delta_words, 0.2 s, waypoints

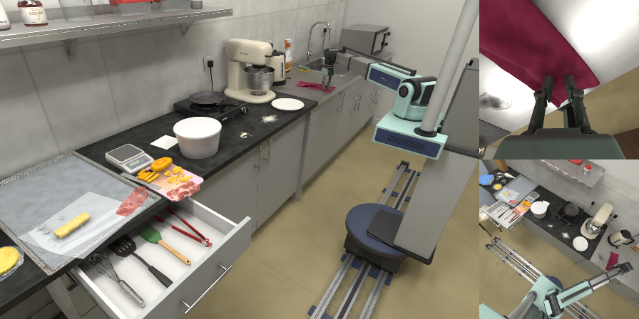R 614 674 2052, 0 100 0, 97 0 25, 24. Base. Camera 834, 0 53 85, 100 0 0

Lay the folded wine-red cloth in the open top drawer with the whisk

R right 5 down 4 near 3 tipaway 0
